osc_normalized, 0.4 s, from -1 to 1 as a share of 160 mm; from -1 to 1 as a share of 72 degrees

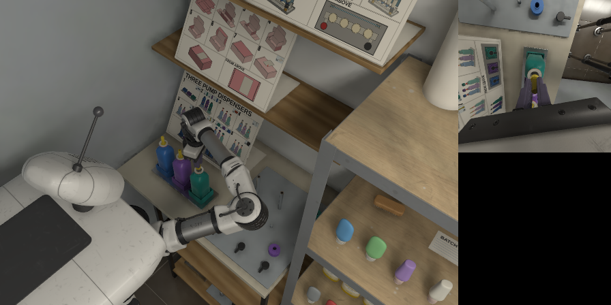R 617 110 221, 0 0 -100, -94 -35 0, 11. Base. Camera 6 -603 1423, 46 43 -78, 67 -74 -1

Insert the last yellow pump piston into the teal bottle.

[0.007, -0.001, -0.014, 0.000, 0.000, 0.000, 1.00, 0.000, 0.000, 0.000]
